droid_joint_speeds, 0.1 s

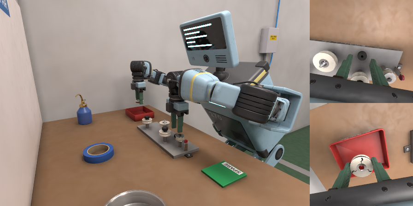R joints 144 58 -84 106 -74 107 -130, 485 -311 946, 0 1 -100, -1 100 1, 48. L joints 143 27 -87 108 108 -96 80, 456 79 912, 0 0 -100, 3 100 0, 42. Torso joints 253. Base. Camera 843 721 1223, -39 -88 -26, -91 41 -3

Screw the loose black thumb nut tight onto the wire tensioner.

[0.00, 0.00, 0.00, 0.00, 0.00, 0.00, 0.00, 0.61, -0.04, 0.02, -0.04, 0.05, -0.05, 0.05, 0.11, 0.65, 0.000, 0.000, 0.000, 0.00]
